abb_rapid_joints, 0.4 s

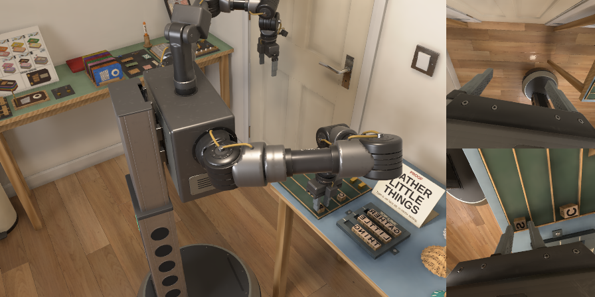R joints 100 30 -118 123 -66 -5 -97, 423 -215 35, 0 -1 -100, 99 13 0, 31. L joints 124 48 -121 93 -84 22 130, 524 426 225, 0 0 -100, 0 -100 0, 110. Torso joints 676. Base. Camera -189 -1001 1070, 25 73 -63, 93 -36 -4
T_ROB_R: MoveAbsJ [99.7,29.9,-118.3,123.4,-66.1,-5.4,-97.3], vmax, fine, tool0;
T_ROB_R: g_MoveTo 30.9;
T_ROB_L: MoveAbsJ [124.2,48.0,-121.4,93.2,-84.2,21.8,130.0], vmax, fine, tool0;
T_ROB_L: g_MoveTo 110.0;
Set_torso [675.5];
Set_base [0.0,0.0,0.0];

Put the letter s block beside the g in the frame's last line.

T_ROB_R: MoveAbsJ [97.8,29.6,-118.8,122.2,-65.5,-7.1,-98.2], vmax, fine, tool0;
